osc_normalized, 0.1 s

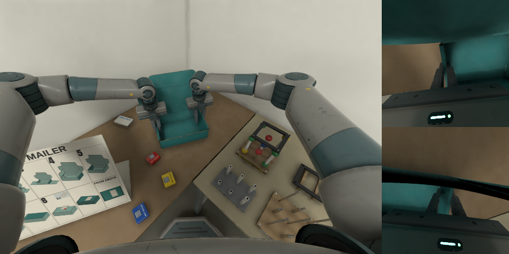R 682 -73 33, 4 -6 -100, 25 -97 7, 29. L 604 159 46, 0 0 -100, 25 -97 0, 9. Base. Head -2 50. Camera 134 -2 626, 64 -2 -77, -4 -100 0

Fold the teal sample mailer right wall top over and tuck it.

[0.000, 0.000, 0.000, 0.000, 0.000, 0.000, 0.59, 0.000, 0.000, 0.000, 0.000, 0.000, 0.000, 0.89, 0.000, 0.000, 0.000, 0.000, 0.000]
